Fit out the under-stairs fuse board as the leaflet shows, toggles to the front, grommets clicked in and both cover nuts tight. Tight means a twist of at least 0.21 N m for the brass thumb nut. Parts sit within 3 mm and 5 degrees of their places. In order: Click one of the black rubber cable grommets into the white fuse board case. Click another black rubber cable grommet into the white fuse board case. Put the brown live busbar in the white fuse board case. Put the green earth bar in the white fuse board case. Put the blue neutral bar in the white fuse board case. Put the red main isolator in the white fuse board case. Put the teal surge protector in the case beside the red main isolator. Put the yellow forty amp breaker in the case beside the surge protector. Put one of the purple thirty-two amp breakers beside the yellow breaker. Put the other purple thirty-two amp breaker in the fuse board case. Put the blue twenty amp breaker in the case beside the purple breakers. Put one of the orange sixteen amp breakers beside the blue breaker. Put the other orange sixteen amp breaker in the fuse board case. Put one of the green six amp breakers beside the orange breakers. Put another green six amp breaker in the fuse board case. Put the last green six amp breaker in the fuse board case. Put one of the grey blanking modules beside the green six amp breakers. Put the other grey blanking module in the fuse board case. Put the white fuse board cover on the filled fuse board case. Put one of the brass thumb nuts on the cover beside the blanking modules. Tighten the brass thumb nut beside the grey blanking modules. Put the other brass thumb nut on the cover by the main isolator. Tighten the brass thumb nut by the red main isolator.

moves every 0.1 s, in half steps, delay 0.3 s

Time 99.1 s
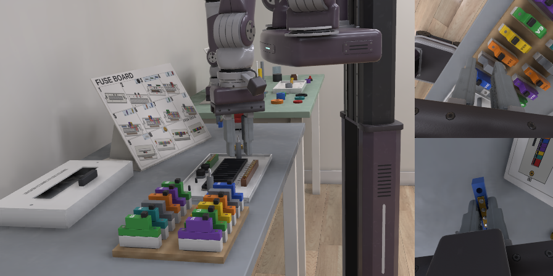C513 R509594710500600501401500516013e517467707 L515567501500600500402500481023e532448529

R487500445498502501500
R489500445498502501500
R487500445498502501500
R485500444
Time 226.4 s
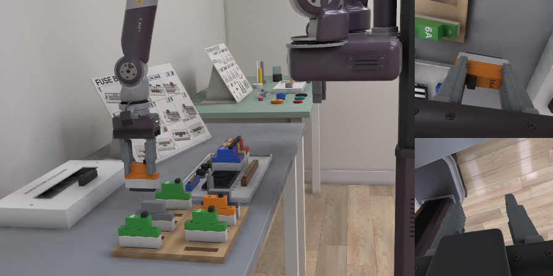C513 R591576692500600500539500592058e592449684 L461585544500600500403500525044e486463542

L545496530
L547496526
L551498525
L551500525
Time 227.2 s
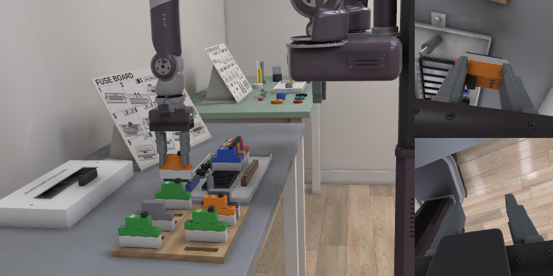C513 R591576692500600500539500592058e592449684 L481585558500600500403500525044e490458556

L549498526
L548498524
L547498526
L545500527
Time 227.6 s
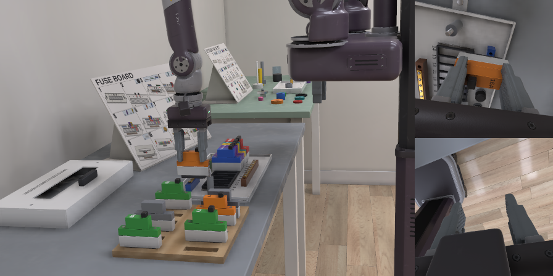C513 R591576692500600500539500592058e592449684 L490585563500600500403500525044e492458561

L543500531
L540500537
L536500541
L528500544
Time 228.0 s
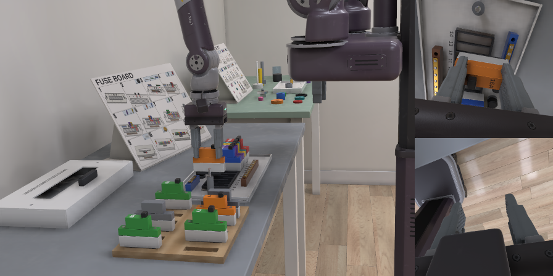C513 R591576692500600500539500592058e592449684 L500585569500600500403500525044e495458570

L520498547
L515500548
L511502543
L507510529
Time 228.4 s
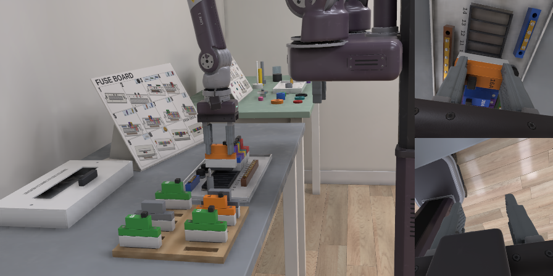C513 R591576693500600500539500592058e592449684 L507585580500600499403500525044e503458583

L502516514
L501514504
L501510502
hold
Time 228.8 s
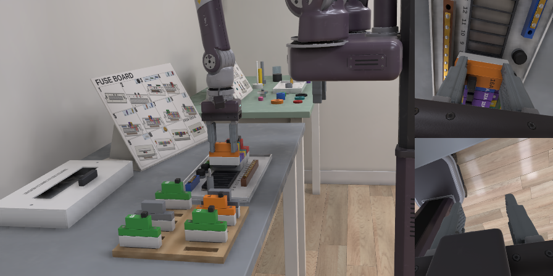C513 R591576693500600500539500592058e592449684 L508587587500600500403500525044e507460588

hold
hold
L500498497
hold
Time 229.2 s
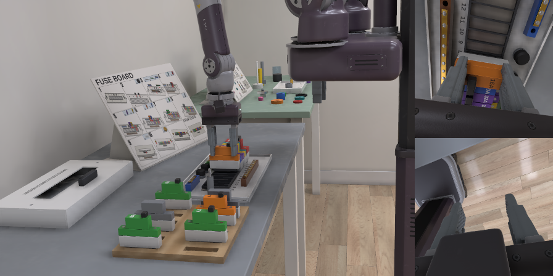C513 R591576693500600500539501592058e592449684 L508589587500600500403500525044e506462589

L499498496
hold
hold
L500498497
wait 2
L503502500
L504504502
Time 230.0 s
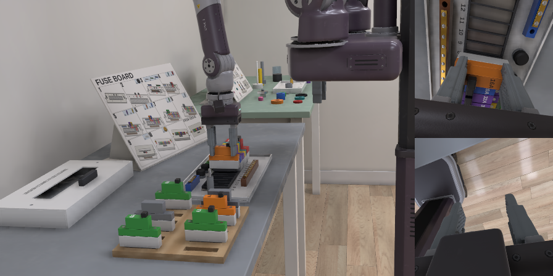C513 R591576693500600500539500592058e592449684 L508589587500600500403500525044e506462589

L504504502
L503504500
L503506497
L502506496
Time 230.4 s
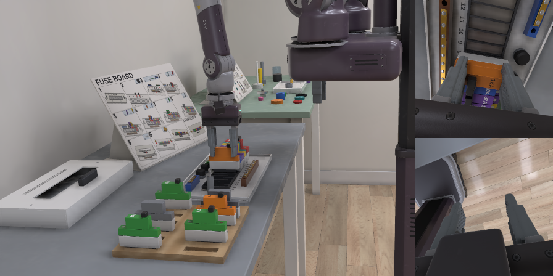C513 R591576693500600500539500592058e592449684 L508590588500600500403500525044e506463589

L502506496
L503504497
L500504497
L502504496
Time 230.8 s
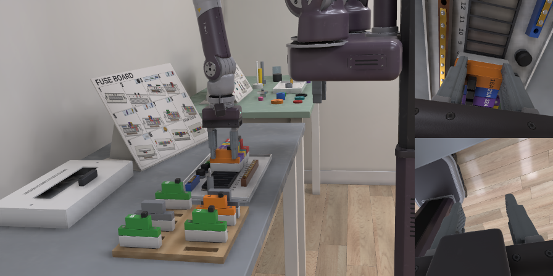C513 R591576693500600500539500592058e592449684 L509591588500600500403500525044e506464590

L502506496
L502510496
L500498497500500500500
hold
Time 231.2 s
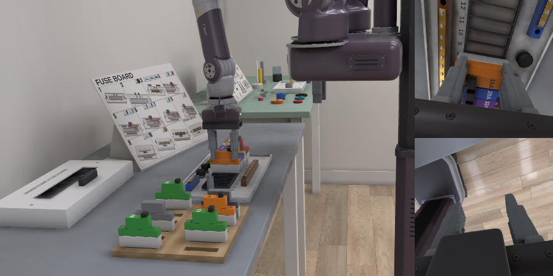C513 R591576693500600500539500592058e592449684 L509592588500600500403500525044e506465590

hold
hold
hold
hold
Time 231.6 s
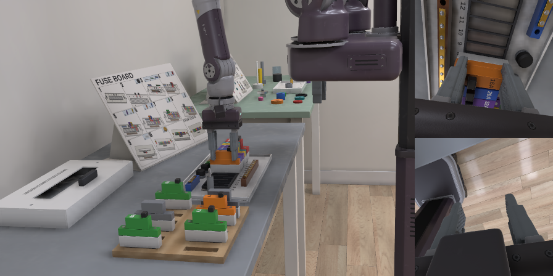C513 R591576693500600500539500592058e592449684 L509592588500600500403500525044e506465590

L503496497500500500514
L503494497
L500492497
L500494497
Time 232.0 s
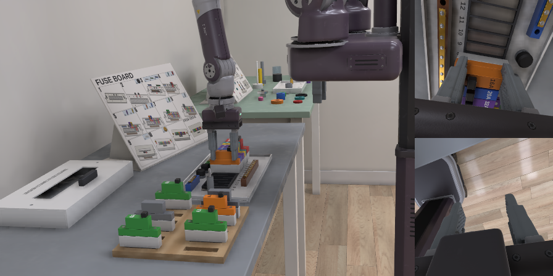C513 R591576692500600500539500592058e592449684 L509592588500600500403500525059e506465590

hold
hold
hold
L502494499500500500504
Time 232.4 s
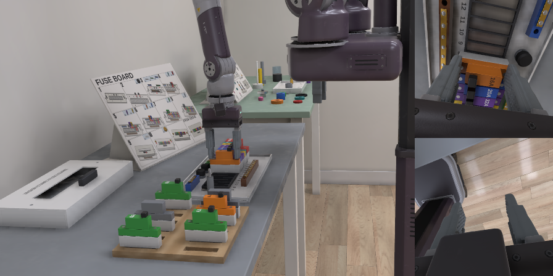C513 R591576692500600500539500592058e592449684 L509591588500600500403500525058e506464589

L502486499
L500474497
L500464494
L499452487
L500448476
L497462454
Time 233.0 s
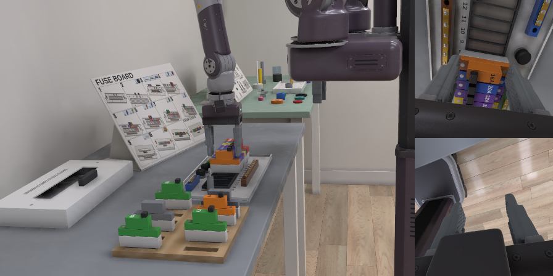C513 R591576693500600500539501592058e592449684 L509587588500600500403500525062e507459588

L496482432
L494496420
L494500417
L494502417
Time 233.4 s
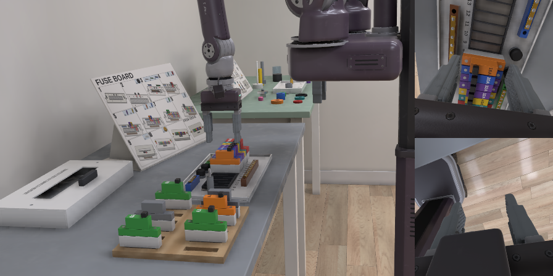C513 R591576693500600499539501592058e592449684 L508579581500600501403500525062e506452580

L497500418
L498498416498500501500
L498498416
L497498418
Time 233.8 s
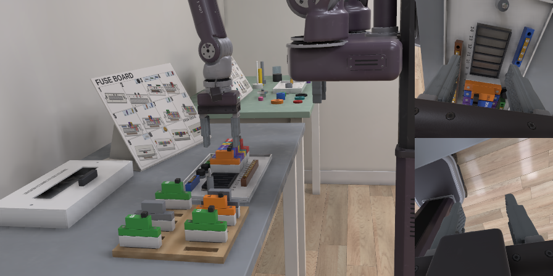C513 R591576692500600499539501592058e592449684 L507579564501600501403500525062e497452565

L496498416
L496500416
L495500419
L495500419
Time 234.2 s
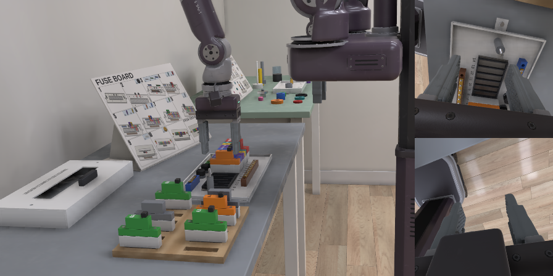C513 R591576692500600499539501592058e592449684 L506578549500600501403500525062e493453551

L495500419
L493500416
L494500417
L493500419
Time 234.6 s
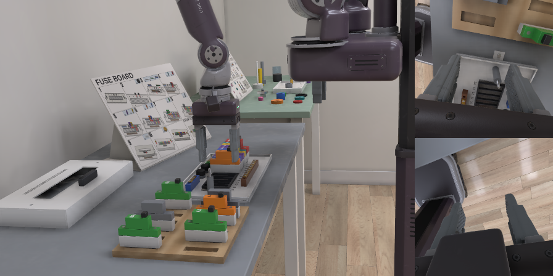C513 R591576692500600500539501592058e592449684 L505578533500600501403500525062e493452530

L493502419
L494508420
L495520427
L496538453
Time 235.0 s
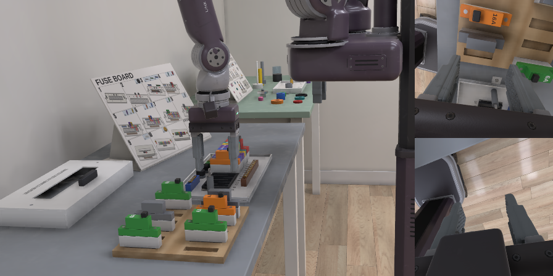C513 R591576692500600500539500592058e592449684 L503578515500600501403500525062e498452512

L498554480
L500554497
L500544500
L500528500
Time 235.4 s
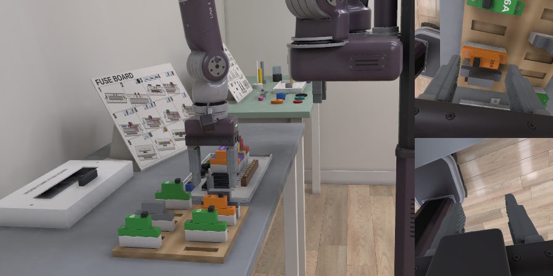C513 R591576692500600500539500592058e592449684 L502584501500600501403500525062e501459499

L502516499
hold
hold
hold
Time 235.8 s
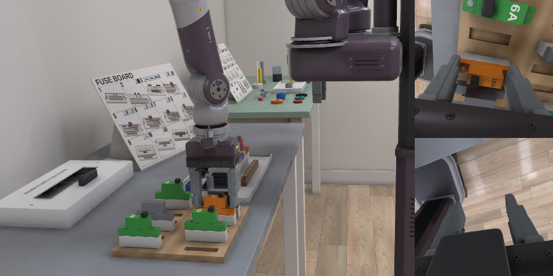C513 R591576692500600500539500592058e592449684 L502592501500600500403500525062e498465498

hold
hold
L501500502
hold
L501498502
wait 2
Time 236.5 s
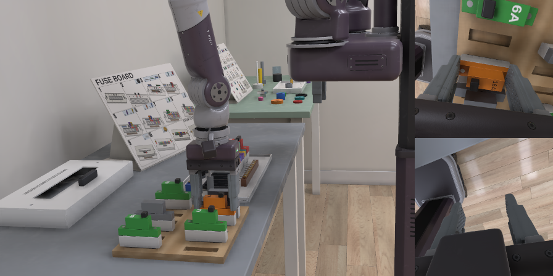C513 R591576692500600500539500592058e592449684 L502593501500600500403500525062e498466498

L498500501500500500460
L496500501500500500460
L496500501500500500460
L499500498500500500490
L500500500500500500490
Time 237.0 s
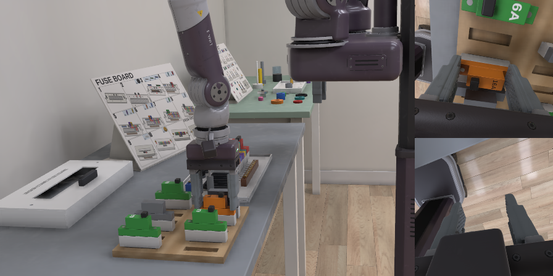C513 R591576692500600500539500592058e592449684 L502593501500600500403500525046e498466498

L500500500500500500490
hold
hold
hold
hold
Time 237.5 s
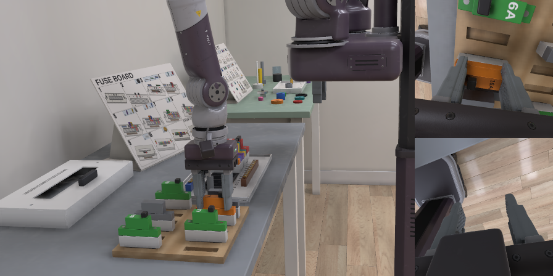C513 R591576692500600500539500592058e592449684 L501593501500600500403500525044e498466499

L502496499
L502490499
L502480499
L500472500
L501462502
L501454502
L501448502
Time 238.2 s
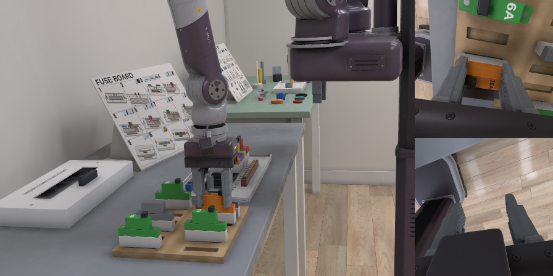C513 R591576692500600500539500592058e592449684 L501591501500600500403500525044e498464499

L501446502
L501446507
L502450514
L501468531
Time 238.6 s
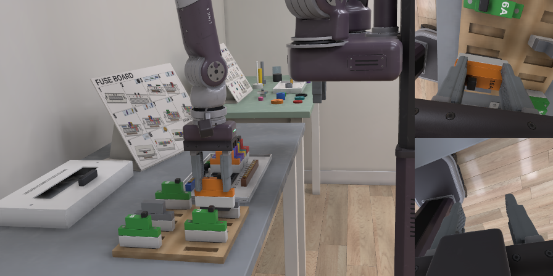C513 R591576692500600500539500592058e592449684 L501582502500600500403500525044e501455502

L501488547
L499498557
L499498557501500502500
L501498555
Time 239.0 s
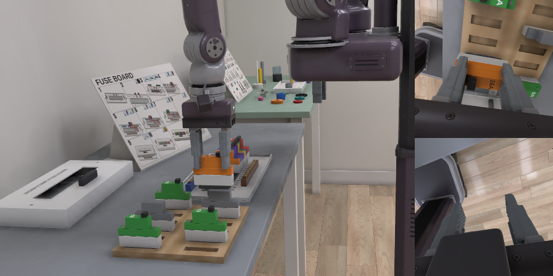C513 R591576692500600500539500592058e592449684 L501573505500600500403500525044e505446507

L503498555
L502498557
L501498555
L501498555
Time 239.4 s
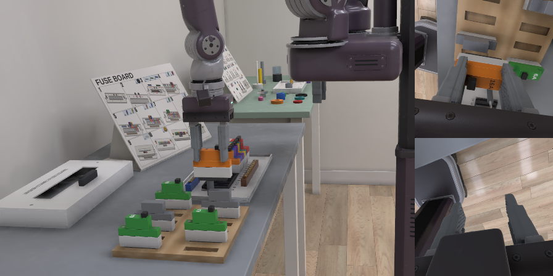C513 R591576692500600500539500592058e592449684 L501573517500600500403500525044e501445517

L502500554
L502500554
L501500555
L502500557
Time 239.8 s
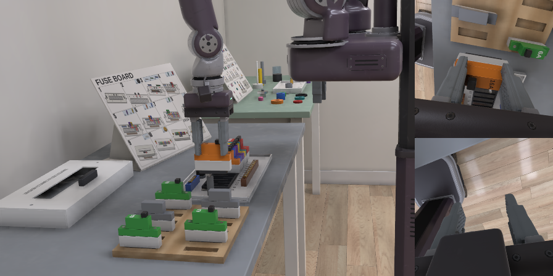C513 R591576692500600500539500592058e592449684 L501572529500600500403500525044e498445528

L502498557
L502498557
L501498555
L502500554
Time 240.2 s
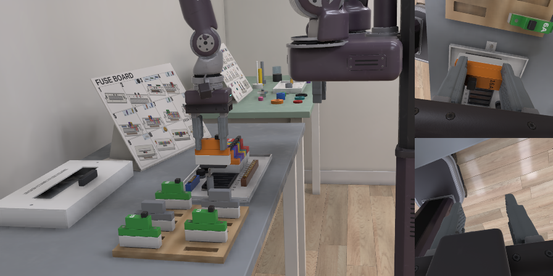C513 R591576692500600500539500592058e592449684 L501573541500600500403500525044e497446541

L502502554
L504508553
L507514550
L510518547
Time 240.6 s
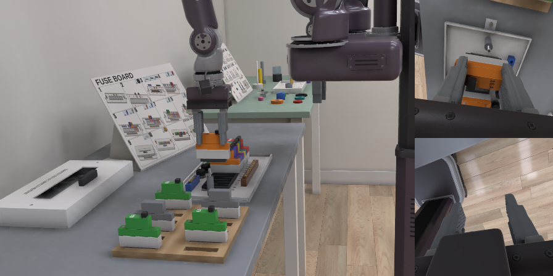C513 R591576692500600500539500592058e592449684 L501572553500600500403500525044e499445553

L514522546
L513522548
L513522548
L512524550
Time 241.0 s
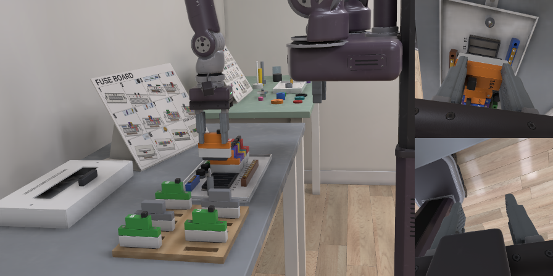C513 R591576692500600500539500592058e592449684 L503575564500600500403500525044e501448565

L513526548
L513526542
L511526533
L504526520
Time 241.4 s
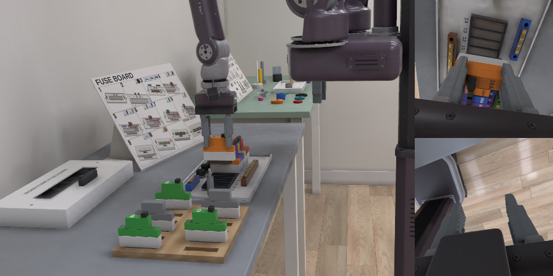C513 R591576693500600500539500592058e592449684 L505580574500600500403500525044e503453576

L502524509
L501518502
L502510499
L500504497
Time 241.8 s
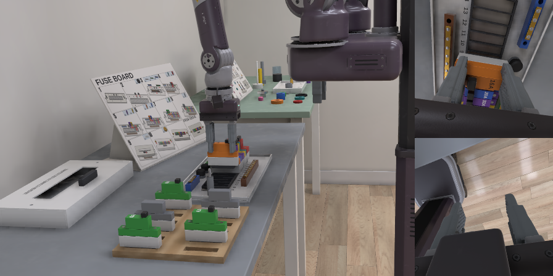C513 R591576693500600500539500592058e592449684 L507586582500600500403500525044e505459583

hold
hold
hold
hold
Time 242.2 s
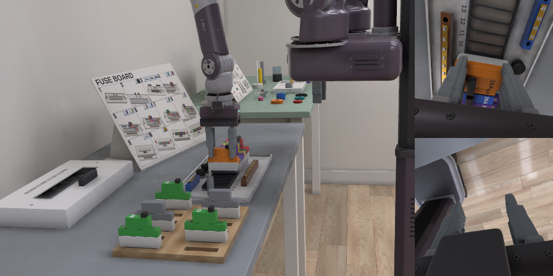C513 R591576693500600500539500592058e592449684 L507589582500600500403500525044e504462584

hold
L502498496
hold
L502498496
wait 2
L502500499
L501502502
L501504504
L501504502
L502504499
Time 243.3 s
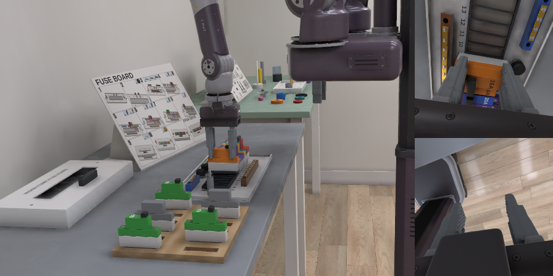C513 R591576693500600500539500592058e592449684 L507589582500600500403500525044e504462584

L502504496
L502504496
L500506497
L500506497
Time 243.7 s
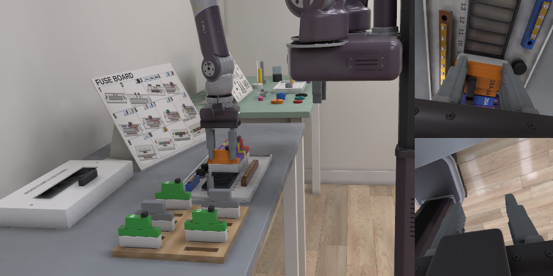C513 R591576693500600500539501592058e592449684 L507591583500600500403500525044e504464585

L500506497
L500506497
L500506497
L500498497500500500500
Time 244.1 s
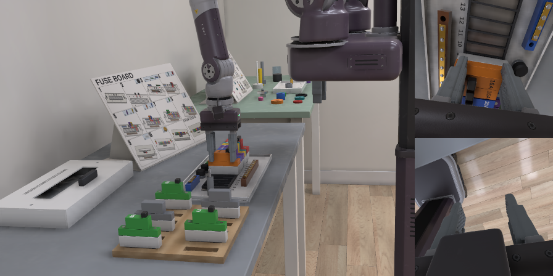C513 R591576693500600500539500592058e592449684 L507592583500600500403500525044e504465585

hold
hold
hold
hold
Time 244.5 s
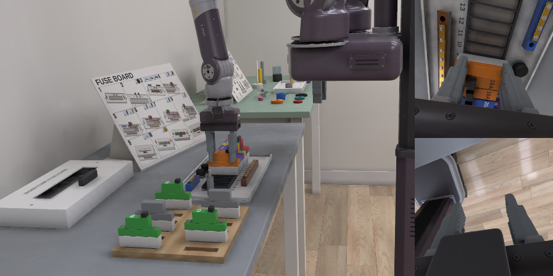C513 R591576693500600500539501592058e592449684 L507592583500600500403500525044e504465585

hold
L503496497500500500514
L503494497
L502492499
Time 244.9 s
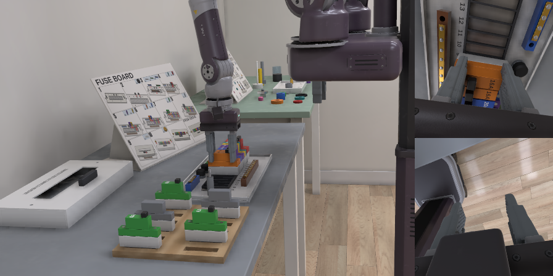C513 R591576693500600500539501592058e592449684 L507592583500600500403500525044e504465585

L499494498
hold
hold
hold
